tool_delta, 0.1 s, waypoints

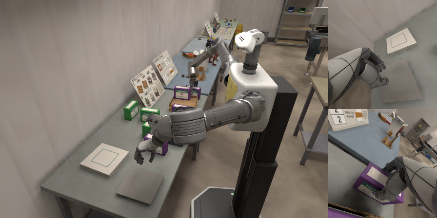R 266 894 1854, 0 100 0, 37 0 93, 51, tips 13 16 134, 25 83 136, 7 84 136, -12 83 132. L -91 795 824, 0 100 0, 100 0 -9, 27, tips 15 -29 135, 25 -72 135, 6 -72 135, -11 -73 131. Base. Camera 986, 0 51 86, 100 0 0

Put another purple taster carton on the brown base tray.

R501501480500499500486t504540489i498477495m499487497r500495499 L500500500500500500499t500500500i500501500m500500500r500501500 B500500500
